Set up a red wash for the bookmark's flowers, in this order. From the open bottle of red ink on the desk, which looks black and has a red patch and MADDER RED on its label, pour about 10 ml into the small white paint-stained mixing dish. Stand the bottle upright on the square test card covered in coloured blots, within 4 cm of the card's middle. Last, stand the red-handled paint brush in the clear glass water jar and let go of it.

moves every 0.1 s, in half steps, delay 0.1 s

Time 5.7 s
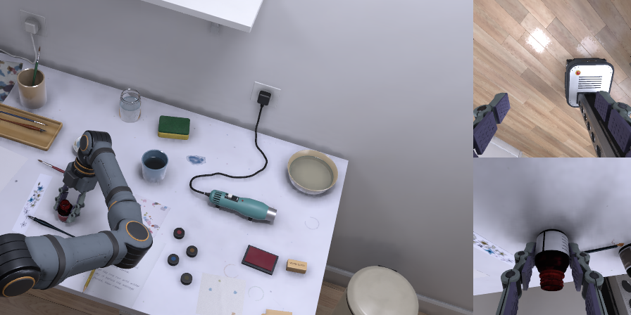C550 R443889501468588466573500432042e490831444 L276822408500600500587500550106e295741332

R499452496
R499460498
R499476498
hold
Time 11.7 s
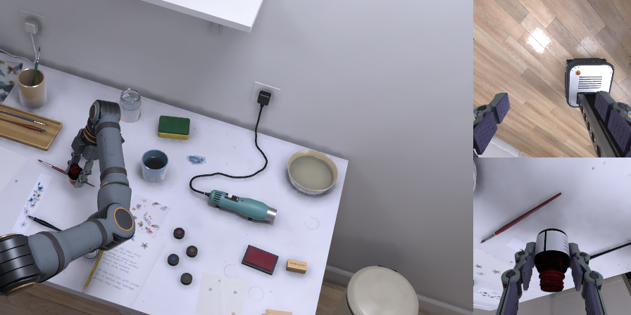C550 R447878525469593480552500415041e477832456 L276822408500600500587500550106e295741332

R520490611525530469500
R518492606523526467500
R515492599524522463500
R516494589525516461500
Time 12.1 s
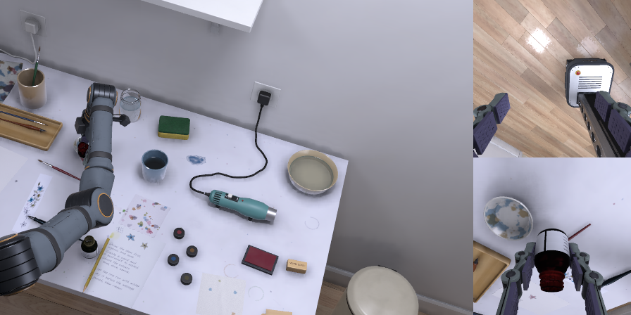C550 R451877544482598496537503407041e464830466 L276822408500600500587500550106e295741332

R515496576525510459500
R516498564526504457500
R517502552524500457500
R517506544522500456500
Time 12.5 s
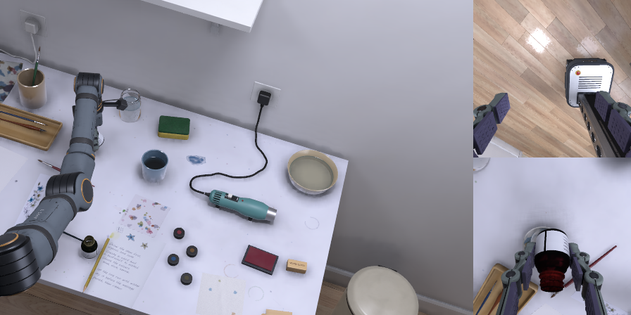C550 R453877558504600508531507405041e452826472 L276822408500600500587500550106e295741332

R515510531521500460500
R511510520517500465500
R508512508515500473500
R506508502509500482500
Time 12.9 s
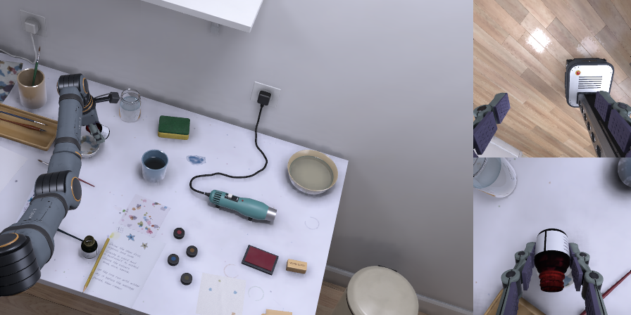C550 R456879564527594519533510406041e446828472 L276822408500600500587500550106e295741332

R504506499
hold
R501498496502500499500
hold
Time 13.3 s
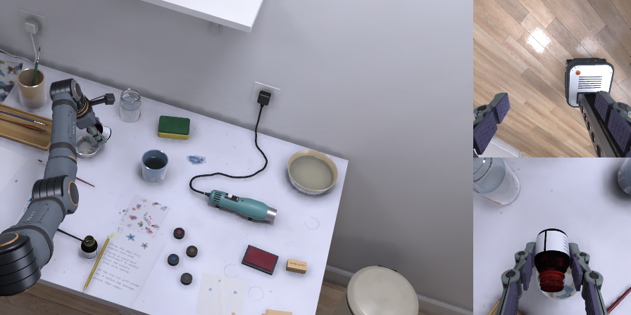C550 R457880565534591523534511406041e445830471 L276822408500600500587500550106e295741332

hold
R501498496500500500500
hold
hold
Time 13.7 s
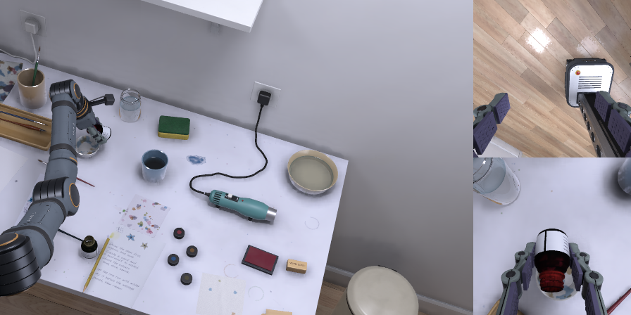C550 R457880565534591524534511407041e446831470 L276822408500600500587500550106e295741332

R502496499502500494500
R505498497505500489500
R507500498510500478500
R507502496514500469500
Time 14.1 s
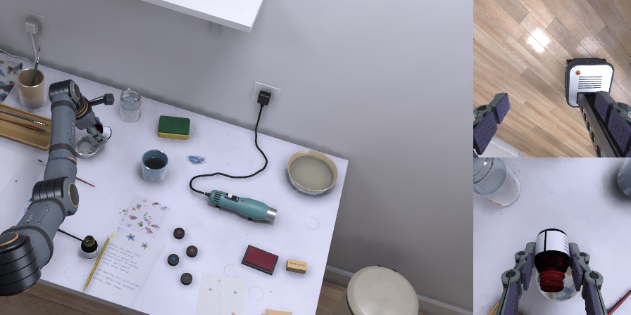C550 R457880565536590524534511407041e445831470 L276822408500600500587500550106e295741332

R507502496518500461500
R503500497521500460500
R503500497518500461500
R501500498517500465500
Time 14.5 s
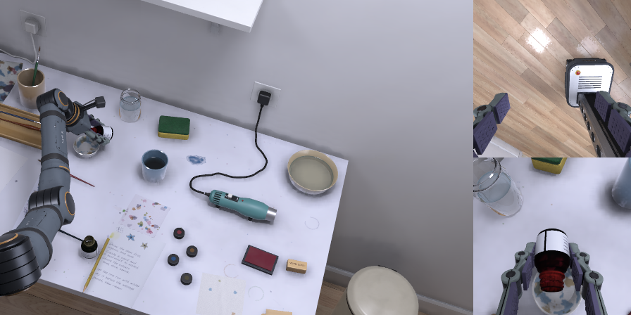C550 R458881565553579532536513408041e443837467 L276822408500600500587500550106e295741332

R501498498514500471500
R501498496513500474500
R501496498510500478500
R501496496509500480500
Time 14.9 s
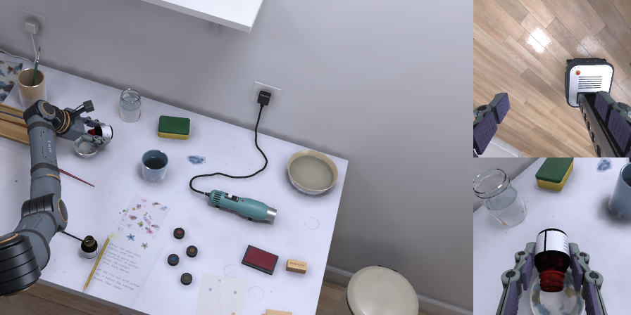C550 R458881565566565538539514409041e439841464 L276822408500600500587500550106e295741332

R501496496509500482500
R499498498509498482500
R501498498508500484500
R499498496507500487500
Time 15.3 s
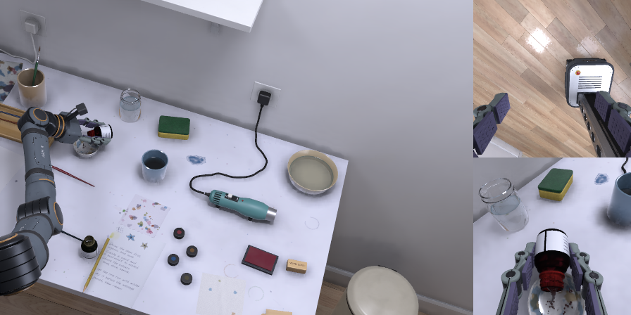C550 R458881565573555541541514410041e437843463 L276822408500600500587500550106e295741332

R499496496504500491500
hold
R502496499
hold
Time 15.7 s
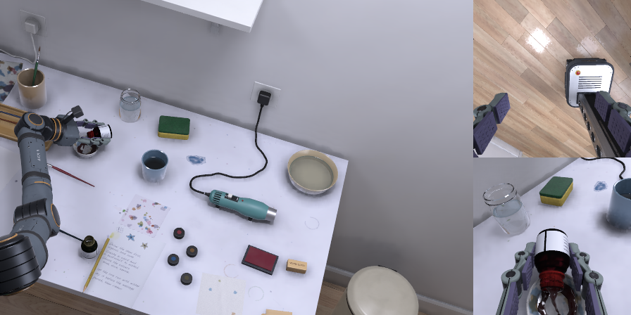C550 R458881564576549543542514410041e435844462 L276822408500600500587500550106e295741332

hold
hold
hold
hold
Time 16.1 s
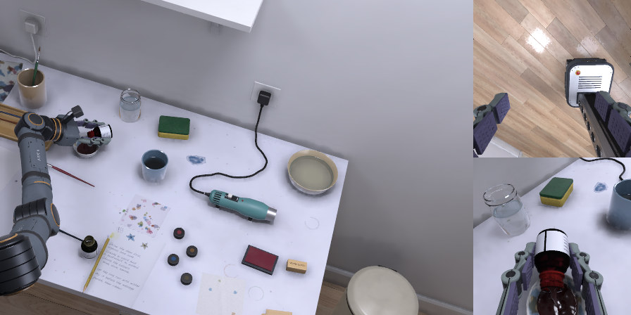C550 R458881565576549543542514410041e435843462 L276822408500600500587500550106e295741332

hold
R501498498499500502500
R501498496498500506500
R501498496494500513500
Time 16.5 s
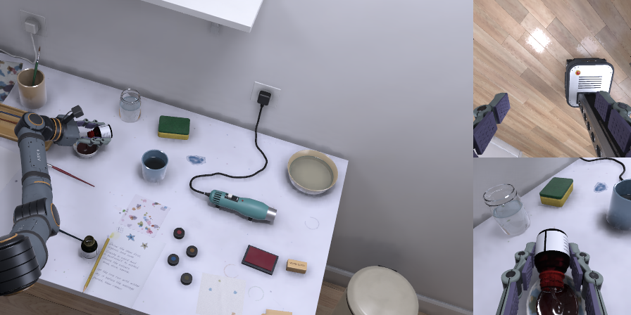C550 R458881565576549543542514410041e435843462 L276822408500600500587500550106e295741332

R501498496490500522500
R502498499486500531500
R502496499482500539500
R502494499481500542500
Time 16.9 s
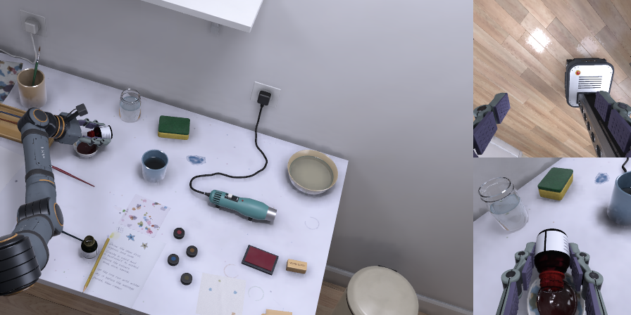C550 R458882564570558540540514410041e438843463 L276822408500600500587500550106e295741332

R501494498478500544500
R499494498480500544500
R499492498479500542500
R499492498481500541500
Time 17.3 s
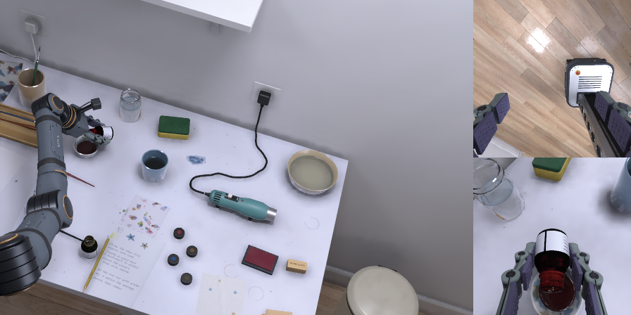C550 R458881565554578532537513408041e443838466 L276822408500600500587500550106e295742332

R497490497485500533500
R497490497490500524500
R499490498494500513500
R499494496
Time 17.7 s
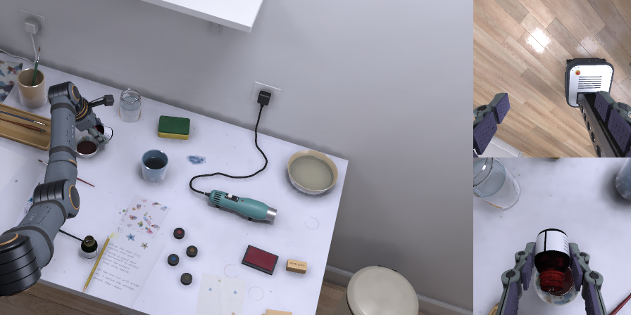C550 R458880565536590525534511407041e446832470 L276822408500600500587500550106e295742332

hold
hold
hold
hold
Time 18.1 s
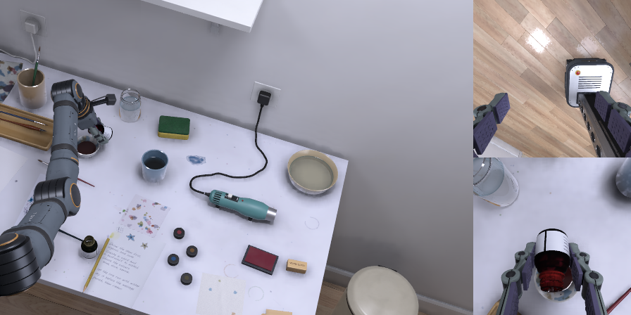C550 R458880564534591523534511407041e446831470 L276822408500600500587500550106e295741332

hold
hold
hold
R499494498499500504500
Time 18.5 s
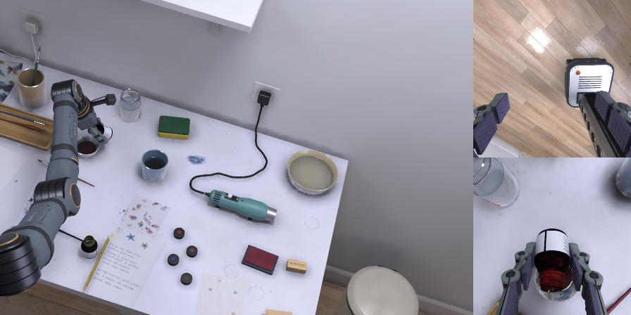C550 R458880564534591523534511407041e446831470 L276822408500600500587500550106e295741332

R499490496496500509500
R500486492491500520500
R502484486487500527500
R508482477484500537500
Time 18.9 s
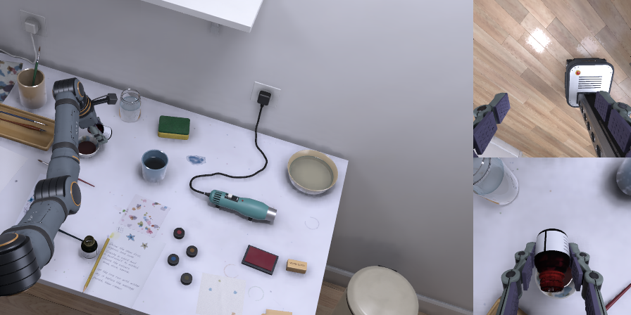C550 R457879564530593521534510406041e447829471 L276822408500600500587500550106e295741332

R513482466481500541500
R522488456481500542500
R529494446478500544500
R540498434479498542500
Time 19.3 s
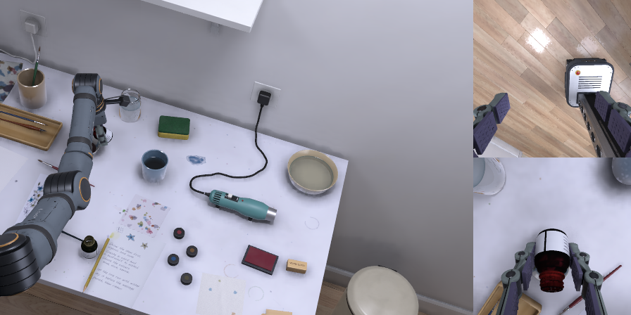C550 R459877560509599512532508406041e453825472 L276822408500600500587500550106e295742332

R549500422480494538500
R561504409481488534500
R569508396482484530500
R577510390480482528500
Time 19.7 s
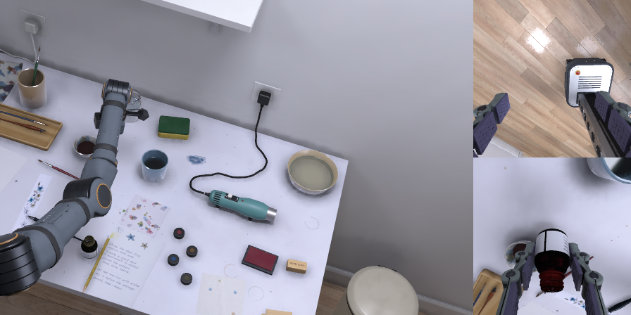C550 R466877549487599501533505406041e466825467 L276822408500600500587500550106e295742332

R580510385481480526500
R580508385481480526500
R579508382483480526500
R578510384483480525500
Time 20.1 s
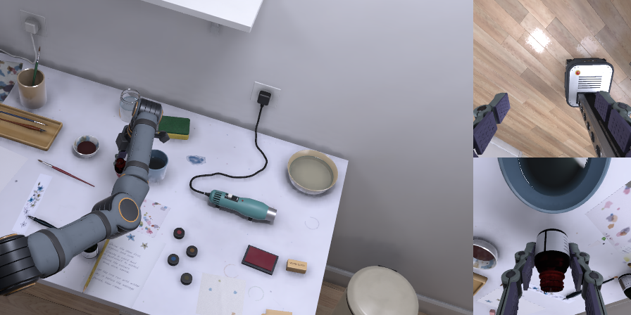C550 R479880531473596489542502409041e484824457 L276822408500600500587500550106e295742332

R575514387484482521500
R565520401488486515500
R552530421491492512500
R536534443
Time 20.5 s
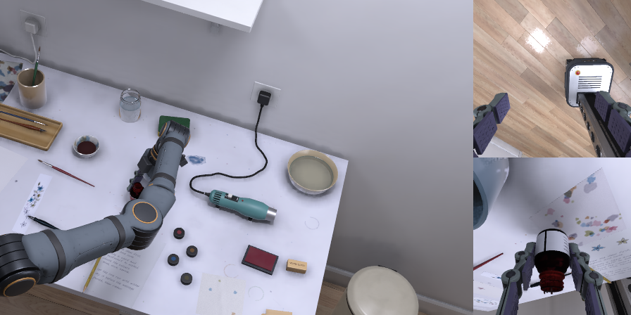C550 R491883513462590478551501414041e496815448 L276822408500600500587500550106e295741332

R522534464497498503500
R511526480
R504518491501498498529
hold
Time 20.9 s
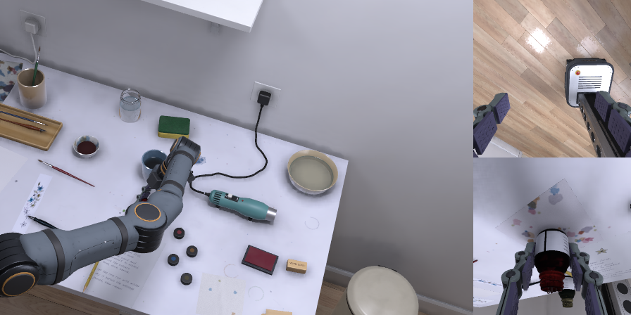C550 R496888506460588475553500415041e498814445 L276822408500600500587500550106e295741332

R501502496
R501498496500500500500
R501498496
hold
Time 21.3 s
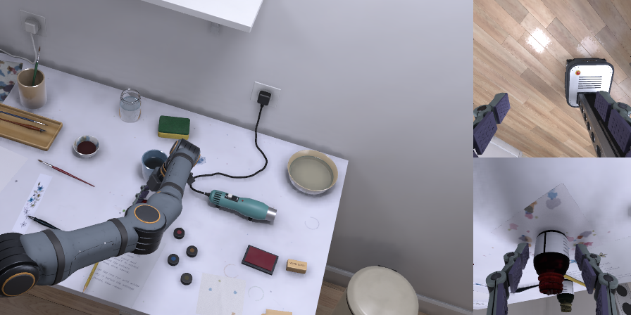C550 R496890506460588475553500415069e497815445 L276822408500600500587500550106e295741332

hold
hold
R502488501
R507476504
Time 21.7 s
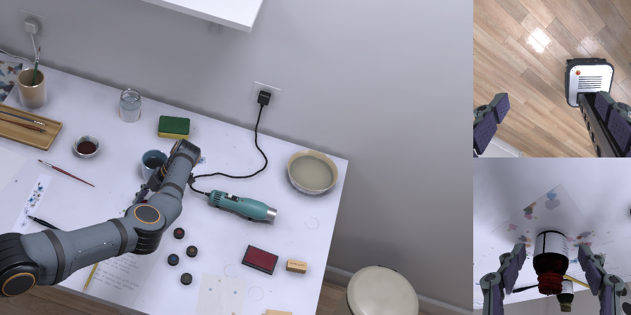C550 R496890506460588475553500415071e497816445 L276822408500600500587500550106e295741332

R516456510
R521440514
R520426518502494501500
R513422520506484500500
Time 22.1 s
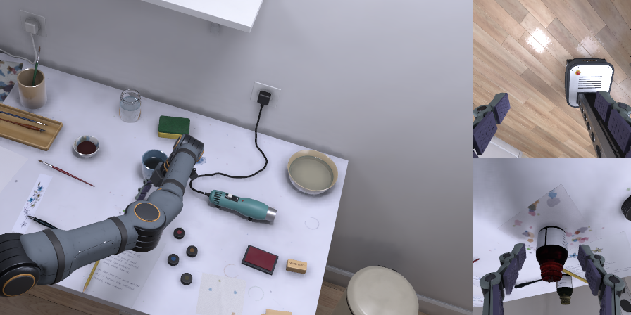C550 R498885507460588475553500415071e497814447 L276822408500600500587500550106e295741332

R498430522510472501500
R480442522515460500500
R459456522518450501500
R445466519522442502500
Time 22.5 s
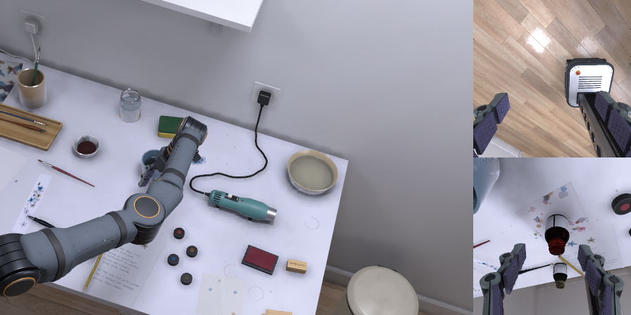C550 R499873512463589474564504423071e496811449 L276822408500600500587500550106e295741332

R436474516524436504500
R432478515524434504500
R431478517526434505500
R433480518526436503500
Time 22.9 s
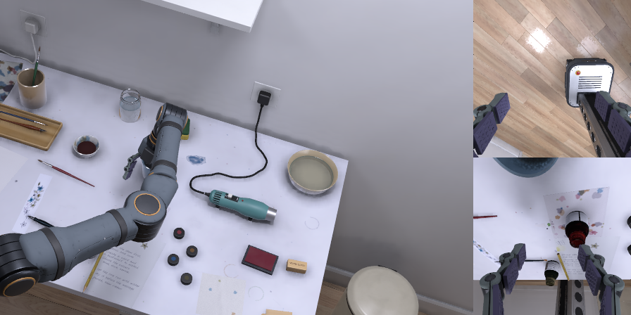C550 R490868515472592474586513451070e497809449 L276822408500600500587500550106e295741332

R435482520526436503500
R436486522524436502500
R436492524524434504500
R436498524524434504492
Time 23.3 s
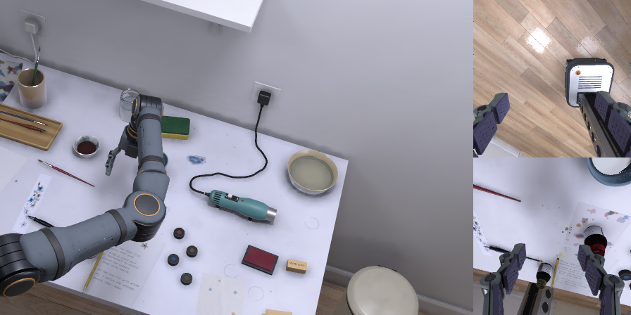C550 R479866519480596479598518489070e496810450 L276822408500600500587500550106e295741332

R434508524524434502500
R434514524526436503487
R433522526526436503500
R433526526526436503495
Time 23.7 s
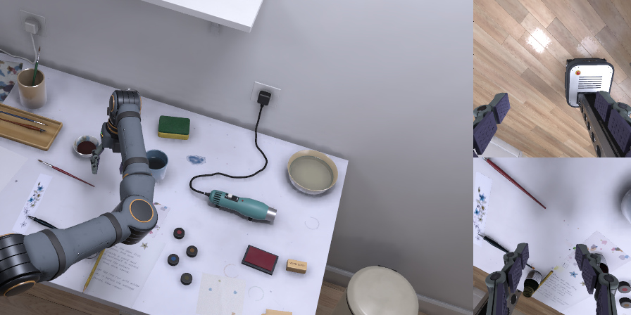C550 R468867524485598485594519529058e491819452 L276822408500600500587500550106e295741332

R433528526526436503500
R433524526526434503495
R435524526524436502500
R436522524524436502500
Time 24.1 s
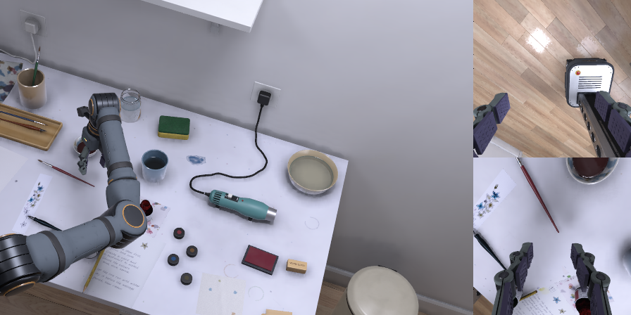C550 R457872529487599495576513563049e485827454 L276822408500600500587500550106e295741332

R441522522522442502500
R448518517520450503496
R460512512516462502500
R471508507512474501500
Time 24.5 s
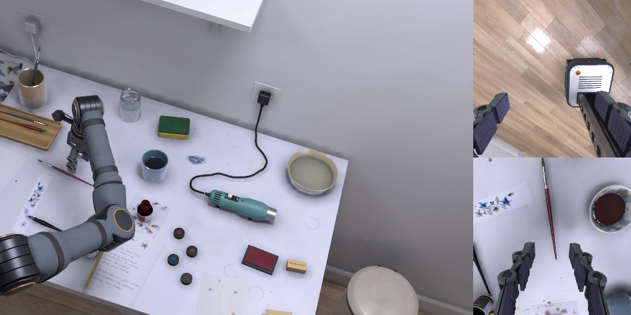C550 R447875533487599503550504587045e478833455 L276822408500600500587500550106e295741332

hold
R494500498502494501500
hold
R501498498
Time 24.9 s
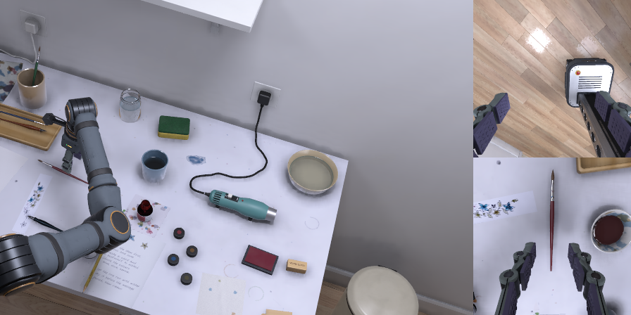C550 R443877534486599506539500592045e477835455 L276822408500600500587500550106e295741332

hold
hold
R499506498
R499516498502500501494
